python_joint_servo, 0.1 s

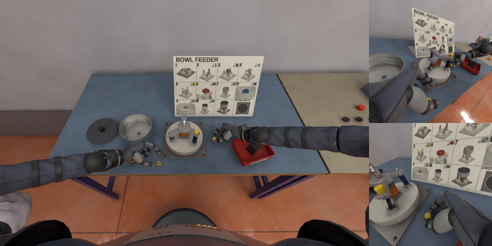R joints 66 50 -116 90 44 4 84, 494 -148 21, -17 66 -74, 98 17 -8, 5, tips 15 32 125, 15 60 126, 7 45 65, -10 43 57, -21 41 52. L joints 40 65 -90 112 18 0 93, 373 119 68, -20 -74 -64, -97 26 0, 31, tips 15 -24 124, 24 -70 126, 7 -70 126, -10 -40 66, -21 -39 60. Torso joints 798. Base. Head 0 55. Camera 122 0 679, 57 0 -82, 0 -100 0
right.servo_j([1.153, 0.874, -2.026, 1.566, 0.773, 0.073, 1.466])
right.gripper.move(0.005)
right.move_thumb(0.015, 0.032, 0.125)
right.move_index(0.015, 0.060, 0.126)
right.move_middle(0.007, 0.045, 0.065)
right.move_ring(-0.010, 0.043, 0.057)
right.move_little(-0.021, 0.041, 0.052)
left.servo_j([0.690, 1.128, -1.575, 1.961, 0.311, 0.006, 1.629])
left.gripper.move(0.031)
left.move_thumb(0.015, -0.024, 0.124)
left.move_index(0.024, -0.070, 0.126)
left.move_middle(0.007, -0.070, 0.126)
left.move_ring(-0.010, -0.040, 0.066)
left.move_little(-0.021, -0.039, 0.060)
torso.move(0.798)
base.move(0.000, 0.000, 0.000)
head.move(-0.001, 0.959)

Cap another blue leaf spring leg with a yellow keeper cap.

right.servo_j([1.143, 0.869, -2.022, 1.556, 0.772, 0.077, 1.464])
right.gripper.move(0.000)
right.move_thumb(0.016, 0.041, 0.122)
right.move_index(0.017, 0.051, 0.124)
left.move_middle(0.007, -0.071, 0.126)
